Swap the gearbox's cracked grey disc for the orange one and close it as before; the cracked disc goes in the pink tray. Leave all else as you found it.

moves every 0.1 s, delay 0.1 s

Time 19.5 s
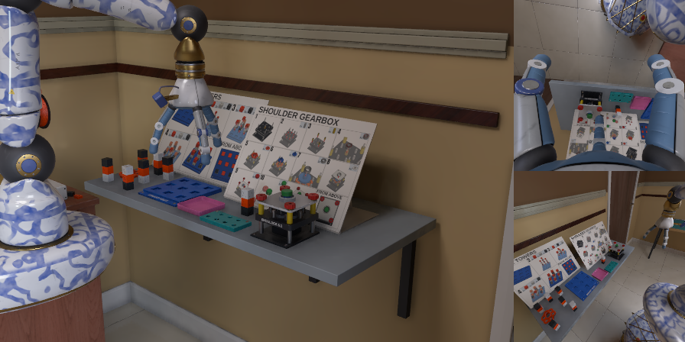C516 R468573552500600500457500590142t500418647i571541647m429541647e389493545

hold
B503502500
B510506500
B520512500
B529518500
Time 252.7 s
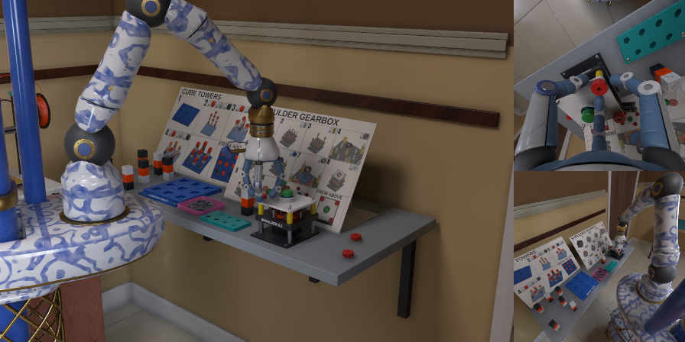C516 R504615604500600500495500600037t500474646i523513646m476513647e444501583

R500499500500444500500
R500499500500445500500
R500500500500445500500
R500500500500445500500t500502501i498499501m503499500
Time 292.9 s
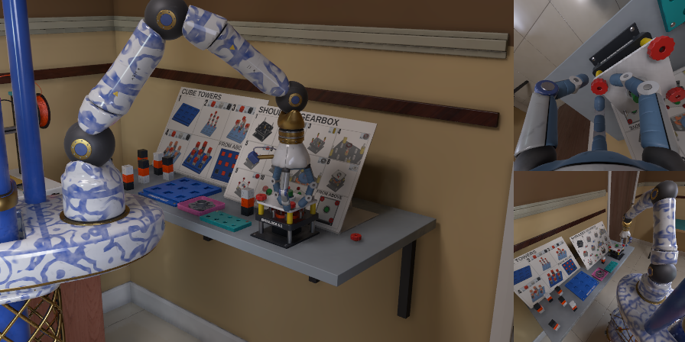C516 R521615589500600500511500599037t500473646i523513647m477514647e454507576

R500500500500445500500
R500499500500444500500
R500499499500444500500
R500500500500445500500t500502500i498499500m502498500
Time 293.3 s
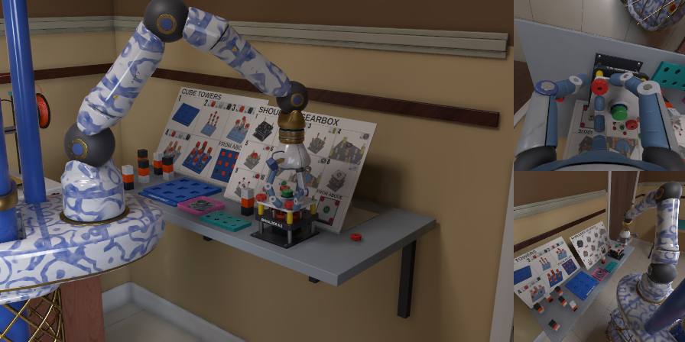C516 R521615589500600500434500575037t500473646i523513647m477514647e455508571

R499500500500445500500i497498499m503498499
R499500500500444500500t500505498i492495497m508495497
R500500500500445500500t500503500i496498500m504498500
R500500500500448500500t500504501i497498501e503507482
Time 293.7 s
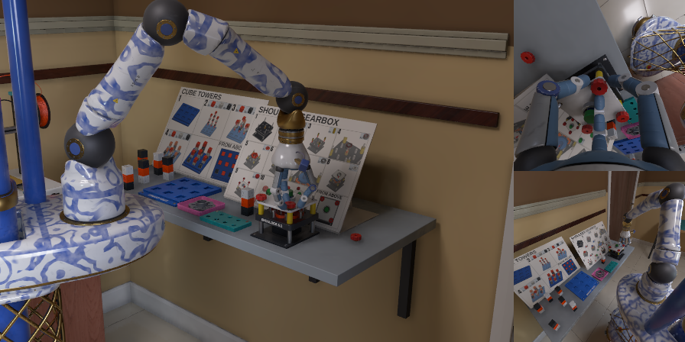C516 R521615589500600500400500503026t500477645i518510645m482510645e455510565

R500500500500467500500i503502501m502499501
R500500500500488500500t500504501m503498501
Rt500501499i497499499m502499499
Rt500505497i491495497m506496497
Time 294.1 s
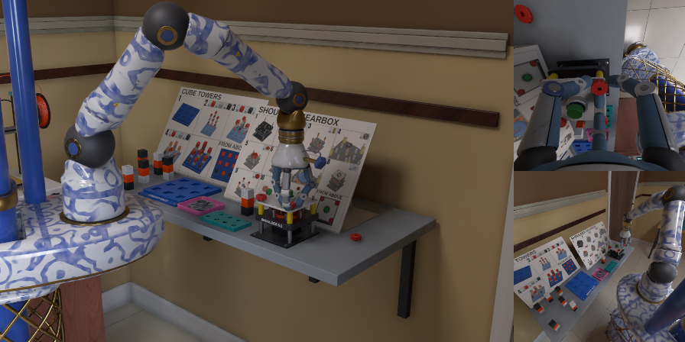C516 R521615590500600500404500473025t500480647i519511646m483510647e456511562

R500500499500504500500m507496496
R500500500500523500500t500505498i492495497
R500499500500544500500t500506498i492495497m509495496
R500499500500554500500t500507497i490495495m510494495
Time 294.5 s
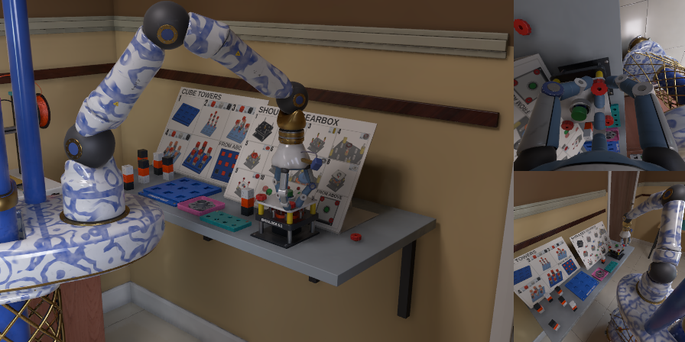C516 R521615589500600500400500506022t500481646i517509646m484510646e456510564

R500499500500555499500t500508496i488495494m511492494
R500499500500555499500t500510496i486494493m512491493
R500499499500555500500t500511495i484493492m514490492
R500499500500555500500
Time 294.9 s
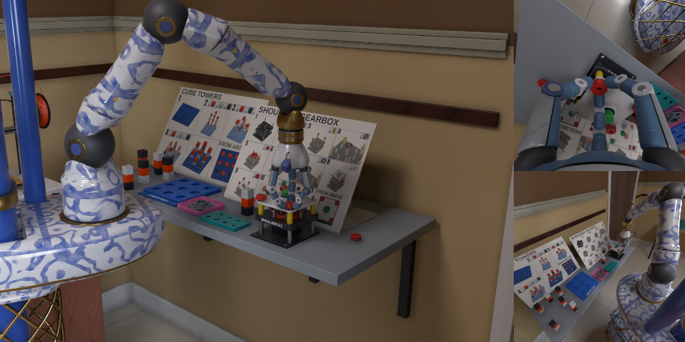C516 R521615589500600500436500577021t500481646i516509646m484509646e455508571

R500499500500555500500
R500499500500555500500
R501499499500555500500
R500499499500555499500
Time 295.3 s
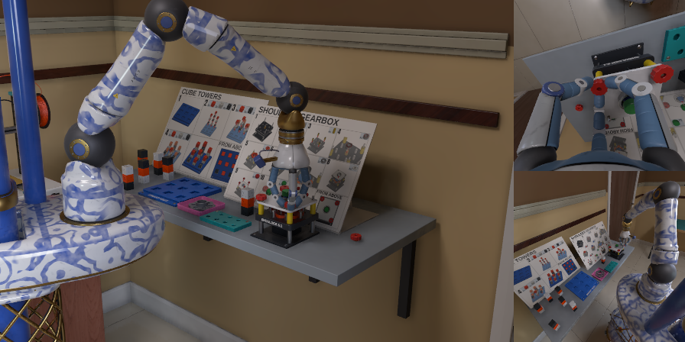C516 R521615589500600500513500599020t500481646i516509646m484509646e454508576

R500499499500555499500
R500499500500555500500
R500499500500555500500
R500499500500555500500
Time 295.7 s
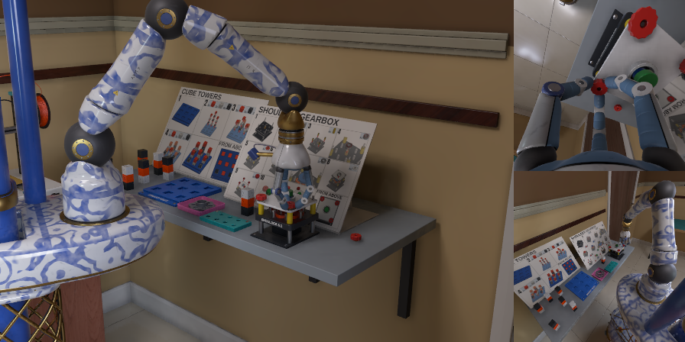C516 R521615589500600500581500559020t500481646i516509646m484509646e454507581

R500499499500555500500
R500499499500554500500
R500499499500554500500
R500499500500555499500t500510496i484494492m513490492
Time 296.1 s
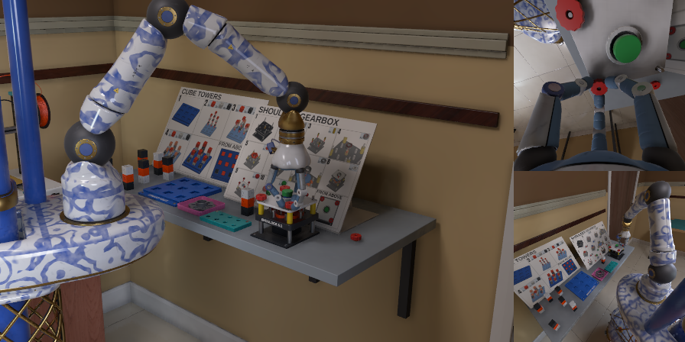C516 R521615589499600500598500481020t500481646i516508646m484509646e454507586

R500499500500555499500
R500499500500555500500
R500499500500555500500
R500499500500555500500
